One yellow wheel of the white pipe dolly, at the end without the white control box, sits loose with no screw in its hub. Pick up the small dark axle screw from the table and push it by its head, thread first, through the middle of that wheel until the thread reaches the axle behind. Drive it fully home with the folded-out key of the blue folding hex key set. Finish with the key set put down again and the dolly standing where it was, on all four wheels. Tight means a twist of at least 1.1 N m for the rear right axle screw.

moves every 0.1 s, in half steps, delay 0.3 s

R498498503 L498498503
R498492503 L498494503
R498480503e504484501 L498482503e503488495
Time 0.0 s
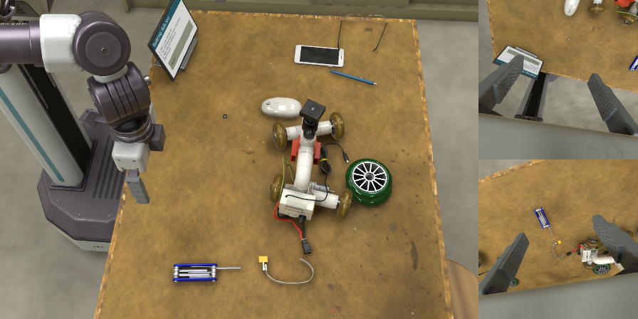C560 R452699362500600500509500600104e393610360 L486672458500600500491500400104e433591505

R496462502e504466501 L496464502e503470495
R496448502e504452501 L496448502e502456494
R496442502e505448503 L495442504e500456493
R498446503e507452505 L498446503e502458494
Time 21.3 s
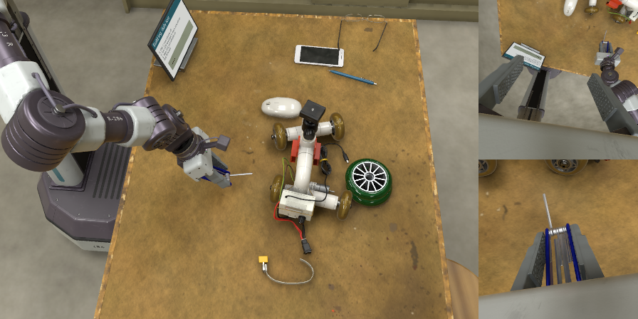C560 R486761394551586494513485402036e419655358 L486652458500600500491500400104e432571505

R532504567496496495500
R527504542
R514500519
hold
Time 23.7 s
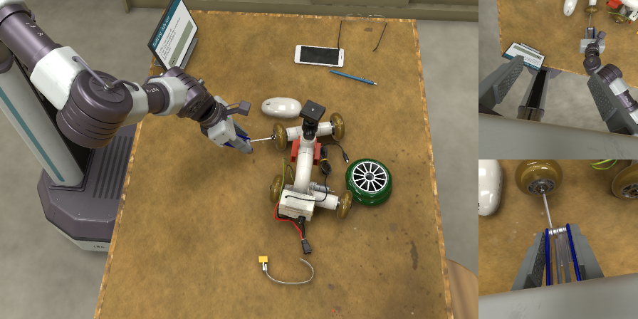C560 R498763416554584500518489402036e435662373 L486652458500600500491500400104e432571505

hold
hold
hold
hold
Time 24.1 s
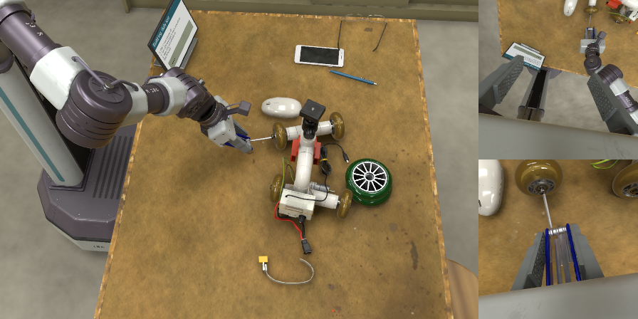C560 R498763416554584500518489402036e434662372 L486652458500600500491500400104e433571505

hold
hold
R496496502501500498500
R494496501
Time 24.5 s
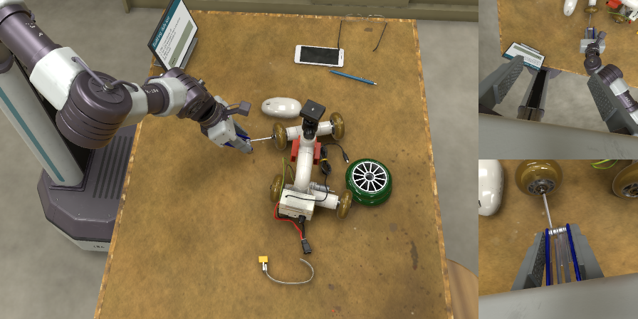C560 R498763416554584500517489402036e434662372 L486652458500600500491500400104e433571505

R490498500
R488498499
R490498500
R493498503496500499500
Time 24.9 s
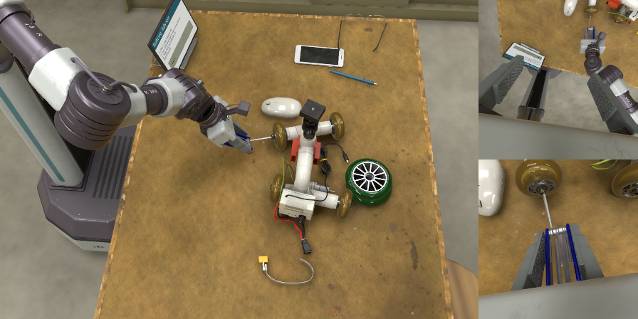C560 R498763416554584501517490402036e434662372 L486652458500600500491500400104e432571505

R494498505476500496500
R495494507458500494500
R500492507466500494500
R504492505e522502527
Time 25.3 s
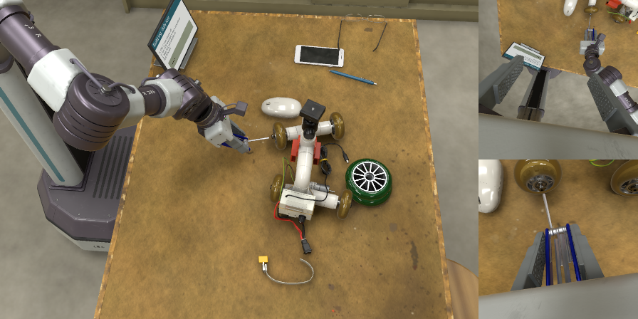C560 R496763416555584499517487402036e433662371 L486652458500600500491500400104e432571505

R503496499e511496512
R504496498
hold
R503496502
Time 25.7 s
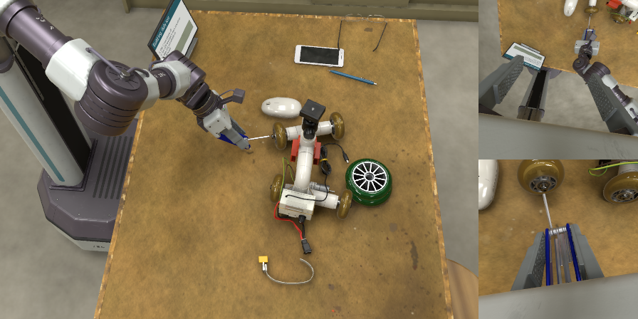C560 R497762417557580484516469406036e439664379 L486652458500600500491500400104e432571505

hold
R502498504502500501500
R501500503511500502500
R499500502522500503500
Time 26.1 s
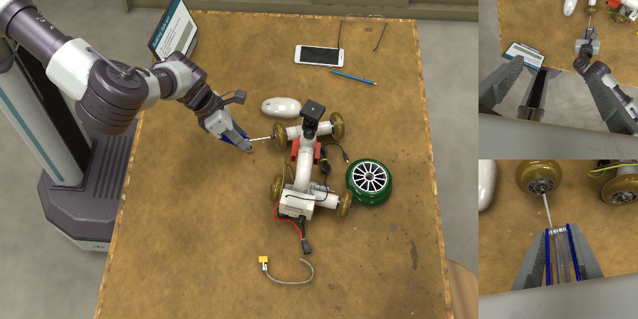C560 R498762416557580484516469406036e440663379 L486652458500600500491500400104e432571505

R500498500528500505500
R500498500528500505500
R501496503518500502500
hold
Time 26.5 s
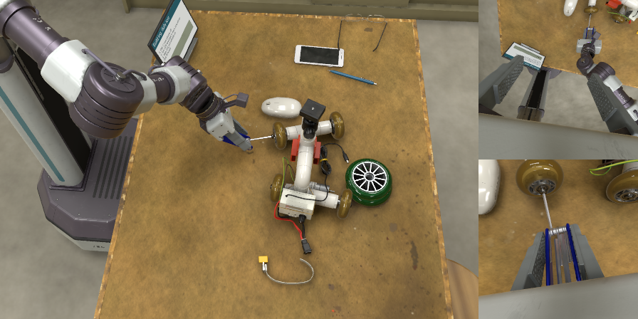C560 R498763417556583492517479404036e438662377 L486652458500600500491500400104e432571505

hold
hold
hold
hold
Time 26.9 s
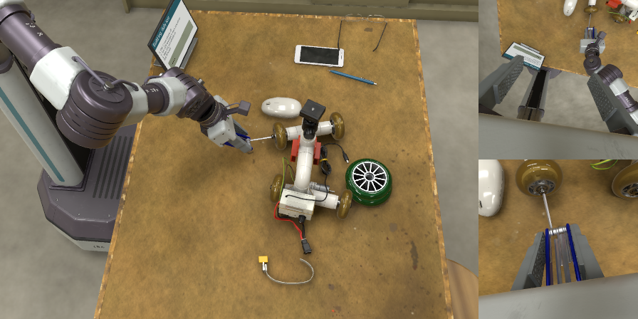C560 R498763416554584500517489402036e435661372 L486652458500600500491500400104e432571505

hold
hold
hold
hold
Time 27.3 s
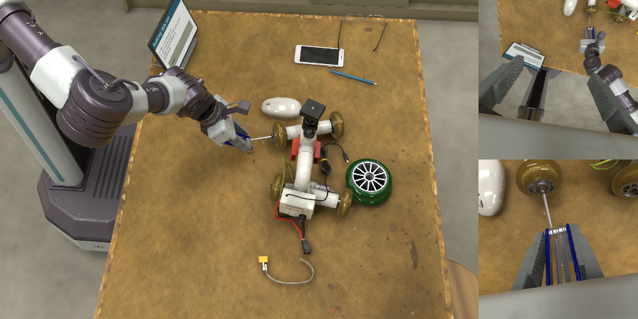C560 R498763417554584500517489402036e435661372 L486652458500600500491500400104e432571505

hold
R497498501
R494498501
R490498500
R488498499
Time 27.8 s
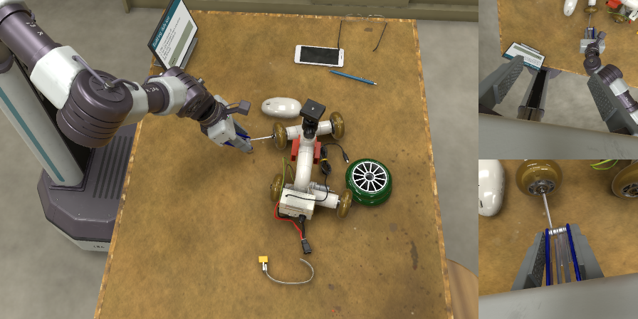C560 R498763417554584500517489402036e435661372 L486652458500600500491500400104e433571505

R490498500
R492496502496500499500
R494496505478500497500
R497494508461500493500
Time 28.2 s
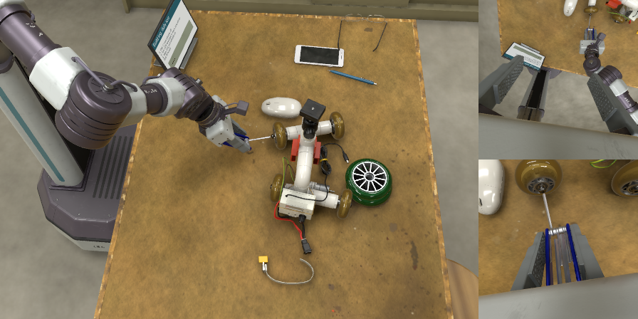C560 R497763416554584500517489402036e434662372 L486652458500600500491500400104e432571505

R502494508466500494500
R504496505
R504498501
R502498497
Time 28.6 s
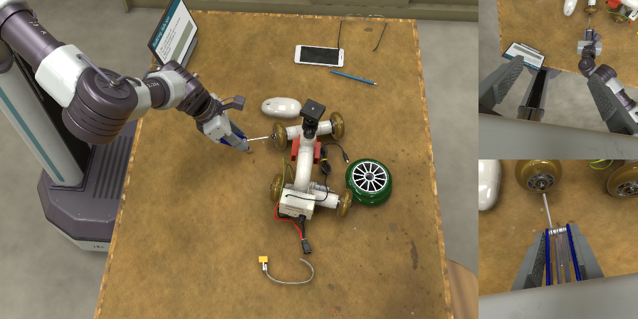C560 R496762417556582490517476404036e438663376 L486652458500600500491500400104e432571505

R501496498
R502496501
R502496504
R502498504
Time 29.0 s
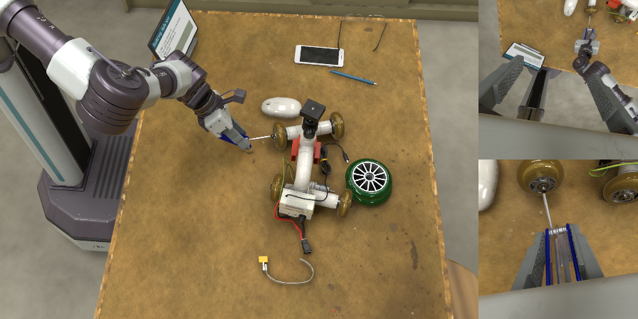C560 R497762417557580484516469406036e440664379 L486652458500600500491500400104e432571505

R501498503511500502500
R499500502522500503500
R499500502528500505500
R500500500527500504500
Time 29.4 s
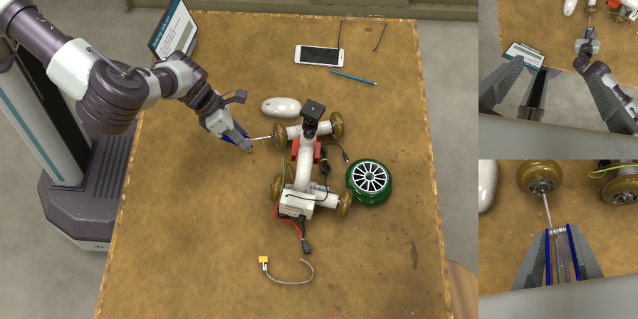C560 R498762417557580484516469406036e440664380 L486652458500600500491500400104e432571505

R499498502518500502500
hold
hold
hold
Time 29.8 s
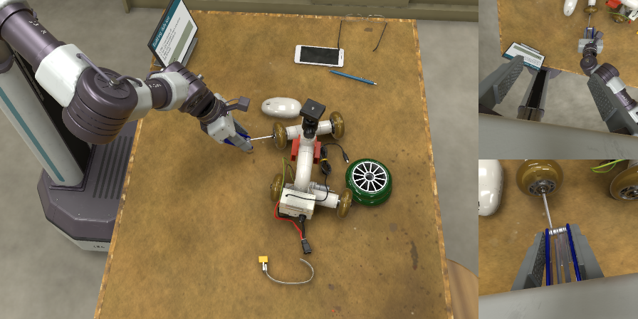C560 R498763417555584498517486403036e435662374 L486652458500600500491500400104e432571505

hold
hold
hold
hold
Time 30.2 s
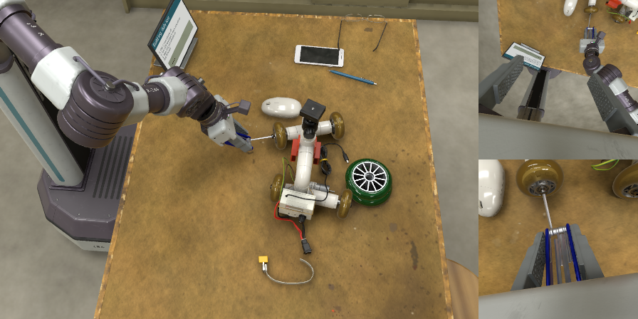C560 R498763417554584500517489402036e435662373 L486652458500600500491500400104e432571505

hold
hold
R501496503506500499500
R501496503513500502500
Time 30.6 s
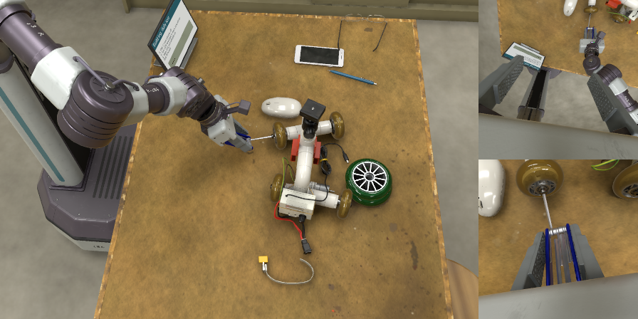C560 R498763417554584500517489402036e435662373 L486652458500600500491500400104e432571505

R501500503528500505500
R501500503542500506500
R497502501552500509500e464504471
R497500501556500509500
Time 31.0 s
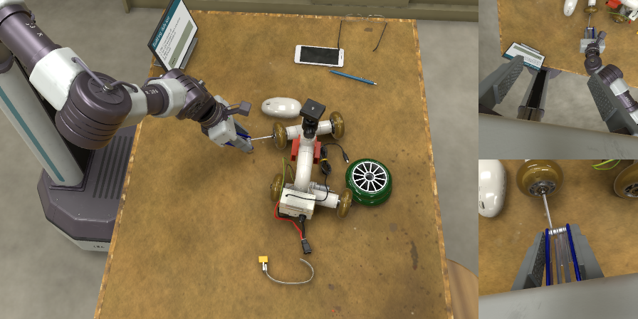C560 R498763417554584503517493402036e433662371 L486652458500600500491500400104e432571505

R498502503561500510500
R497502505561502510500
R498500506561502510500
R498500506558502511500
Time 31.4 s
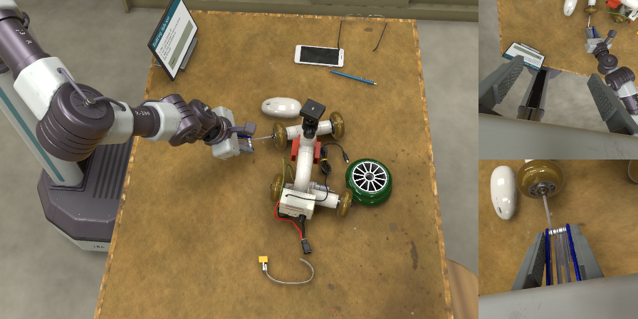C560 R499764417549581531517526405036e427663366 L486652458500600500491500400104e433571505

R498500506556500509500
R498498506550500508500
R497498505539502507500
R497498505525502505500
